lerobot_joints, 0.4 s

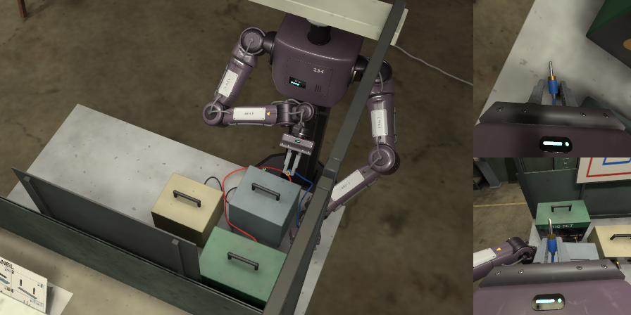R joints 50 15 -70 125 -3 -108 73, 461 46 404, 83 1 -56, 1 -100 0, 17. L joints 70 25 -112 68 -45 -16 155, 559 161 16, 24 0 -97, 37 -92 9, 31. Torso joints 878. Base. Camera 1442 221 2046, -50 -19 -85, -36 93 0
{"right_j1.pos": 49.7, "right_j2.pos": 14.9, "right_j3.pos": -69.7, "right_j4.pos": 124.9, "right_j5.pos": -2.8, "right_j6.pos": -108.3, "right_j7.pos": 73.0, "right_grip.pos": 15, "left_j1.pos": 70.3, "left_j2.pos": 25.3, "left_j3.pos": -112.1, "left_j4.pos": 68.0, "left_j5.pos": -45.0, "left_j6.pos": -15.5, "left_j7.pos": 155.0, "left_grip.pos": 29, "t1.pos": 878.1, "forward.pos": 0.0, "left.pos": 0.0, "turn_left.pos": 0.0}

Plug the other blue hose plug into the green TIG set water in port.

{"right_j1.pos": 49.7, "right_j2.pos": 14.8, "right_j3.pos": -69.7, "right_j4.pos": 124.9, "right_j5.pos": -2.8, "right_j6.pos": -108.3, "right_j7.pos": 72.9, "right_grip.pos": 0, "left_j1.pos": 70.3, "left_j2.pos": 25.2, "left_j3.pos": -112.1, "left_j4.pos": 67.9, "left_j5.pos": -45.0, "left_j6.pos": -15.5, "left_j7.pos": 155.0, "left_grip.pos": 0, "t1.pos": 878.1, "forward.pos": 0.2, "left.pos": 0.0, "turn_left.pos": 0.0}
